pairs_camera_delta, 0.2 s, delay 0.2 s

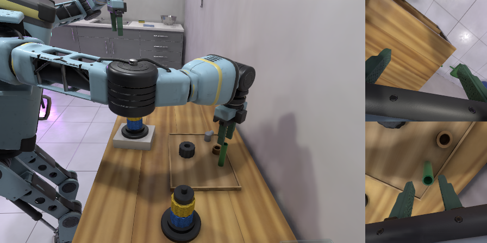R 138 53 711, -7 86 50, 67 -33 66, 40. L -292 -406 979, -6 86 50, -45 -47 76, 110. Base. Camera 518, 7 -86 -50

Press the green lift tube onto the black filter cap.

R: position x=+0 y=+25 z=+16 rotation rx=+0.0 ry=+0.1 rz=-0.1 | L: position x=+0 y=+0 z=+1 | base forward=+0 left=+0 turn_left=+0.0
